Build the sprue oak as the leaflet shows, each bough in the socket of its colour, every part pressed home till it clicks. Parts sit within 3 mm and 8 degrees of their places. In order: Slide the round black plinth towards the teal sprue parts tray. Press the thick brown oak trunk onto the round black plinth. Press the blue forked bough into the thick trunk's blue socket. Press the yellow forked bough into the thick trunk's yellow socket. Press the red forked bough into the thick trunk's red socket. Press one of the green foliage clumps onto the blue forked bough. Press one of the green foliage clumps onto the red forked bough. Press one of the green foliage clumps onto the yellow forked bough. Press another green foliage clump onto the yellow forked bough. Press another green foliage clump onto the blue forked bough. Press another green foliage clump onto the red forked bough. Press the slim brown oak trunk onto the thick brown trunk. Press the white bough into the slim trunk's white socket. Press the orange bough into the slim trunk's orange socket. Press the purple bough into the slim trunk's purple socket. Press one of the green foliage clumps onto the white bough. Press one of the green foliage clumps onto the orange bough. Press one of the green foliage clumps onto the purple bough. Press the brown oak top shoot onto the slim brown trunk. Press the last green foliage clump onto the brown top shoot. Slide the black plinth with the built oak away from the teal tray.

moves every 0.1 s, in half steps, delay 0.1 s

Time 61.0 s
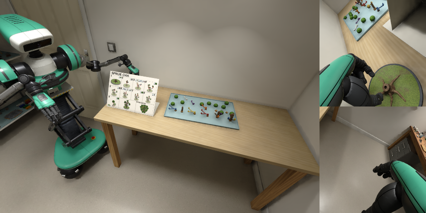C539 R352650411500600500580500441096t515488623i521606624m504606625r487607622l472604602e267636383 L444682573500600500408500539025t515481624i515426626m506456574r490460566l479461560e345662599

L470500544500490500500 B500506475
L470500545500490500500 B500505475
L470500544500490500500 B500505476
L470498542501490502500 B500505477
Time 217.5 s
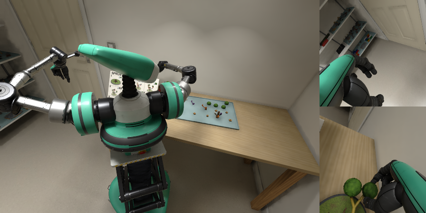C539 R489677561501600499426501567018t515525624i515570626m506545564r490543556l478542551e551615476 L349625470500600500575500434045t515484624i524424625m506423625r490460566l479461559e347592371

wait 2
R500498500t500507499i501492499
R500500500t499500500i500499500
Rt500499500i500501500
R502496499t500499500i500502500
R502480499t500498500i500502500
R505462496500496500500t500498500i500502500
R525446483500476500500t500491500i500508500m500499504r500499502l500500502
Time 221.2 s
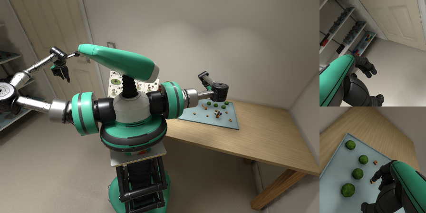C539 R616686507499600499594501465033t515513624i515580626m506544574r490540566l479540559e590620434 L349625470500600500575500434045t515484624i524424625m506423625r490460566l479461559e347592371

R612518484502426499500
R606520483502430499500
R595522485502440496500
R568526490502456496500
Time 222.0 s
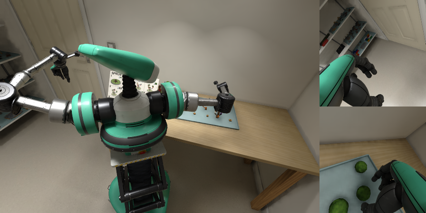C539 R645694503500600499595500531033t515513624i515580626m506544574r490540566l479540559e594626417 L349625470500600500575500434045t515484624i524424625m506423625r490460566l479461559e347592371

hold
R500514500e498508501
R503528500502500499500
R503532500
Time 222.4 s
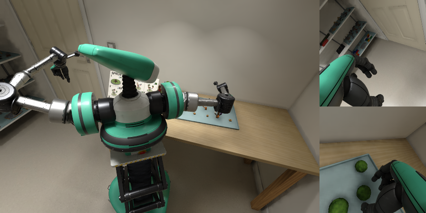C539 R645696503500600499595500531033t515513624i515580626m506544574r490540566l479540559e594627416 L349625470500600500575500434045t515484624i524424625m506423625r490460566l479461559e347592371

R502528499
R499522498
R499514498501500502500
R500506500
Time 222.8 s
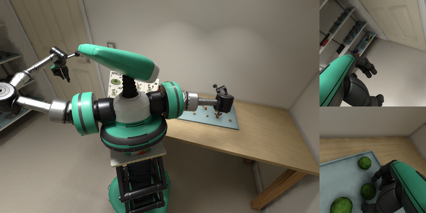C539 R645702503500600500595500531033t515513624i515580626m506544574r490540566l479540559e593627418 L349625470500600500575500434045t515484624i524424625m506423625r490460566l479461559e347592371

R500502500
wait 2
Rt500503500i500497500
Rt500505500i500495500
Rt500505500i500495500
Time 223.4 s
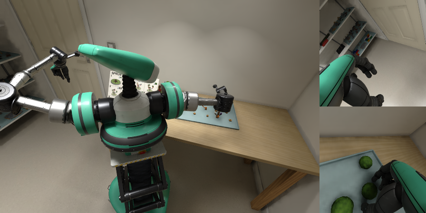C539 R645702503500600500595500531031t515515625i515579626m506544574r490540566l479540559e593627418 L349625470500600500575500434045t515484624i524424625m506423625r490460566l479461559e347592371

Rt500504500i500494500
Rt500504500i500494500
Rt500504500i500494500
Rt500504500i500494500
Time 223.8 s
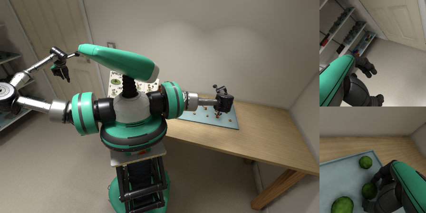C539 R645702503500600500595500531023t515519625i515572626m506544574r490540566l479540559e593627418 L349625470500600500575500434045t515484624i524424625m506423625r490460566l479461559e347592371

Rt500505500i500494500
Rt500503499i500496499
Rt500508498i501491497m500500498r500500498l500500499
Rt501514497i502486496m500500497r500500497l500500497
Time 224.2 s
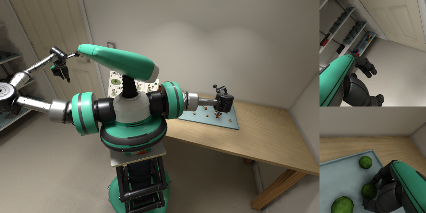C539 R645702503500600500595500531019t515522625i515569626m506544574r490540566l479540559e593627418 L349625470500600500575500434045t515484624i524424625m506423625r490460566l479461559e347592371

Rt501515497i502486496m500500497l501500497
Rt501516497m500500497r500500497
Rm500500497r500500497l501501498
Rm500500497l500500498
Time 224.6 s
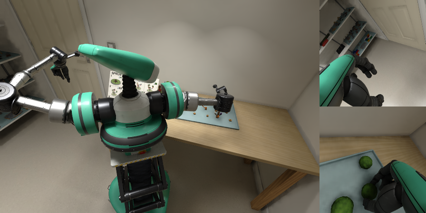C539 R645702503500600500595500531018t515522624i515567625m506544570r491540563l479540556e593627418 L349625470500600500575500434045t515484624i524424625m506423625r490460566l479461559e347592371

Rm500500497r500500497l500500498
hold
R500496500t502513497i502487497m500500497r500501497l500501498
R500480500t502511498i501489498m500500497l500501498
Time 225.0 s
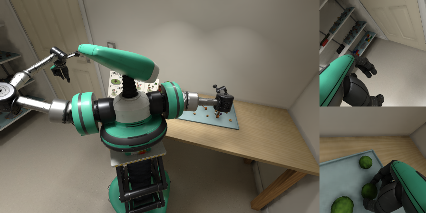C539 R645702503500600500595500531018t515523624i515567625m506544567r491540559l479540554e593627418 L349625470500600500575500434045t515484624i524424625m506423625r490460566l479461559e347592371

R496464501500498500500t502510498i501491498r499501498
R470452513500492500500t501508498i501491498m500501498r499501499l500501499
R441448528500486500500i501492498m500501499e501502489
R412454546500480500500t500507499r500502500e499506496
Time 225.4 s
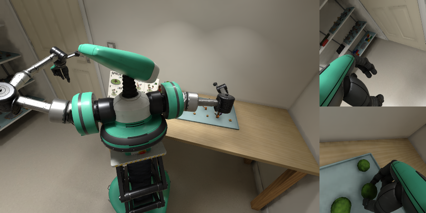C539 R643696504500600501594500533019t516522624i515568626m506544563r490541557l478541552e594627416 L349625470499600500575500434045t515484624i524424625m506423625r490460566l479461559e347592371

R393464555500476500500i501493499m500500501
R381470559500474500500i501494499l500499501
R379472559500472500500t501507499m500500502r500500501
R377472557498470501500
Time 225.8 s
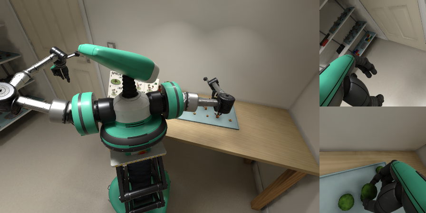C539 R622688514500600501588499548019t515522624i515568626m506545564r490543557l478542552e594626417 L349625470499600500575500434045t515484624i524424625m506423625r490460566l479461559e347592371

R380470558498470501500
R381468559498470501500
R381468559500470500500
R381468559501470502500
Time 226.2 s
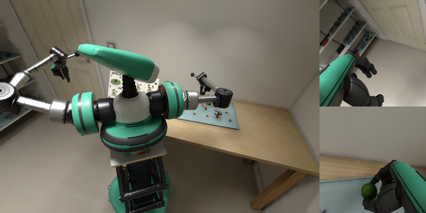C539 R598682526501600500576499565019t515522624i515568626m506545565r490543558l478541552e592623425 L349625470499600500575500434045t515484624i524424625m506423625r490460566l479461559e347592371

R383468555501468502500
R385468557501468502500
R385468557500470500500
R383470558500470500500e467472571
